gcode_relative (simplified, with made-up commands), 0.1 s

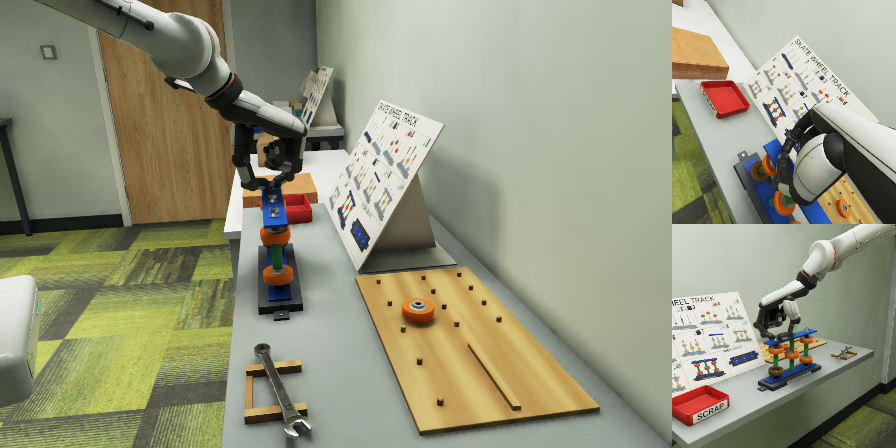R 604 23 945, 4 1 -100, 98 18 4, 0, tips 24 51 154, 26 81 157, 9 63 92, -14 60 81, -31 59 74. Base. Camera 313 -785 1192, 43 83 -35, 88 -47 -2

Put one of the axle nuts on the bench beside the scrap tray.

G91 G1 X0.0 Y-0.3 Z2.3
